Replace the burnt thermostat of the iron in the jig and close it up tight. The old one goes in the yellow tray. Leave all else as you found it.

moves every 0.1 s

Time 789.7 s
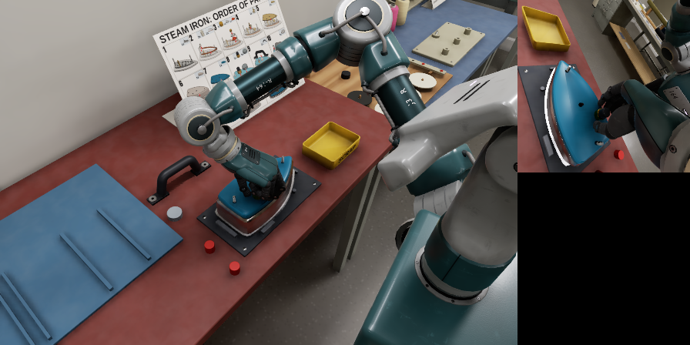C547 R500653382500600500600500490030t515524625i524569626m506569626r490540566l479539559e544579409

R500500499500518500500
R500500499500519500500
R500499498500519500500
R501499498500518500500
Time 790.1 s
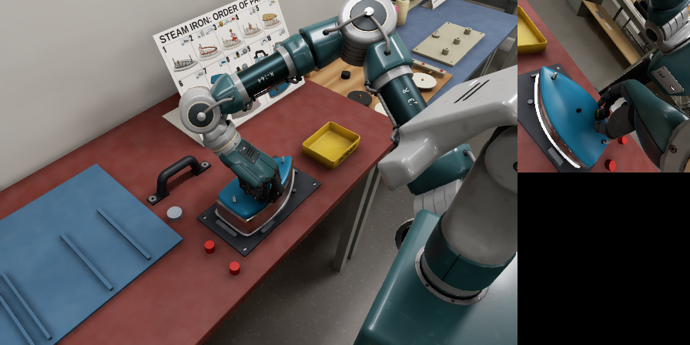C547 R500653382500600500593500463030t515524625i524569626m506569626r490540566l479539559e547580411

R501499499500518500500e509499504
R500499499500518500500
R500500498500518501500
R500500498500519501500e513508508
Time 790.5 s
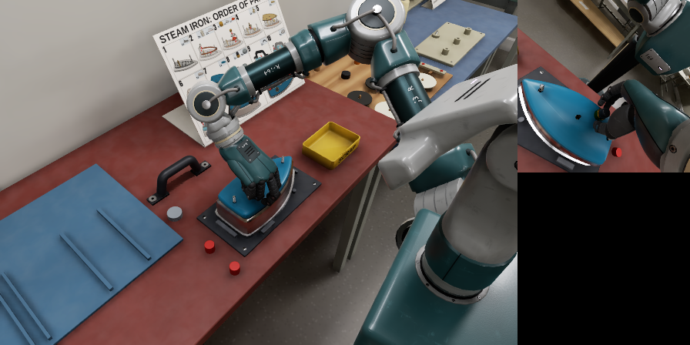C547 R500653382500600500579500439030t515524625i524569626m506569626r490540566l479539559e551580413

R500499499500519500500e514512510
R500500499500517500500
R500500498500510500500
hold
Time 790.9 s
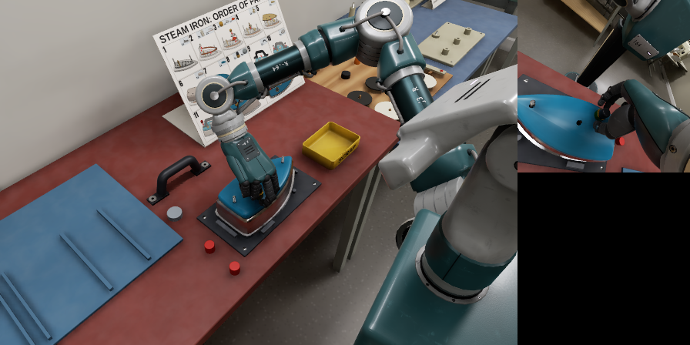C547 R500653382500600500565500424030t515524625i524569626m506569626r490540566l479539559e555583415

hold
hold
Rt500505500i500496500m500496500
Rt500507500i500494500m500494500
Ri500494500m500494500
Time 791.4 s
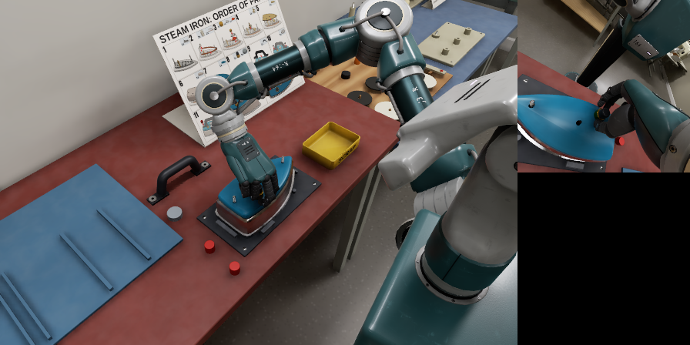C547 R500653382500600500565500424023t515528625i524566626m506565626r490540566l479539559e555583416

Rt500506500i500494500m500494500
Rt500500499i500494499m500494499
Rt500500499i500494499m500494499
Rt500507498i499498499m500498499
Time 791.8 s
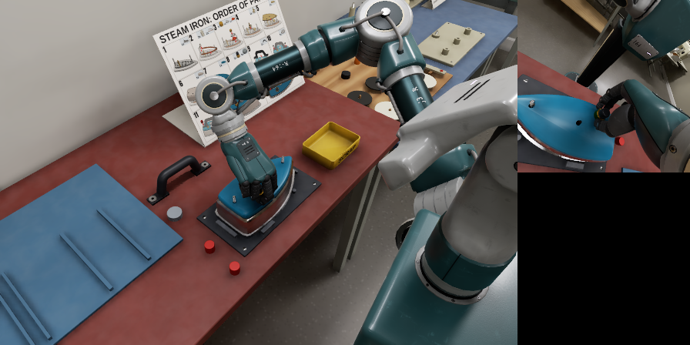C547 R500653382500600500565500424017t515528625i524560625m506559626r490540566l479539559e555583416

Rt501513497i499498499m500498498r500501499l500501499
Rt502517496i499496499m500496498r500500497l501500497
Ri499494498l501500497
Rm499494498r500500497l501500497
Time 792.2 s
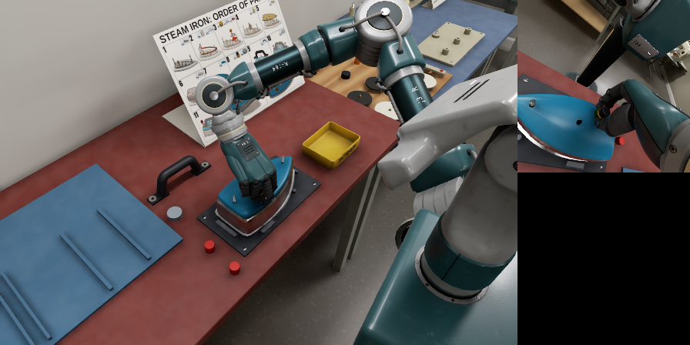C547 R500653382500600500565500424015t515531624i524561626m507560626r490540563l479539557e555583416

Rr500500497l500500497
Rr500500497
Rt501514496r500500497l500500498
R501499499500499500500
